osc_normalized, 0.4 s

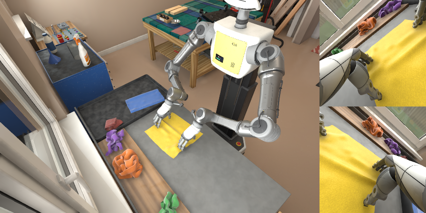R 554 -111 15, 1 0 -100, 100 1 1, 102, tips 9 -6 134, 25 113 135, 7 112 135, -11 113 132. L 539 120 15, 2 0 -100, -100 -1 -2, 103, tips 9 7 133, 25 -113 135, 6 -113 135, -11 -114 132. Base. Camera 1025 611 1061, -37 -59 -72, -81 58 -7

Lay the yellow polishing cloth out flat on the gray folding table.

[0.004, -0.005, 0.069, 0.000, 0.000, 0.000, -0.97, -0.007, -0.018, -0.006, 0.000, 0.000, 0.000, 0.000, 0.007, 0.003, 0.000, 0.000, 0.000, 0.005, -0.001, 0.074, 0.000, 0.000, 0.000, -0.97, -0.001, 0.018, 0.000, 0.000, 0.000, 0.000, 0.000, -0.001, -0.006, 0.000, 0.000, 0.000, 0.000, 0.000, 0.000]
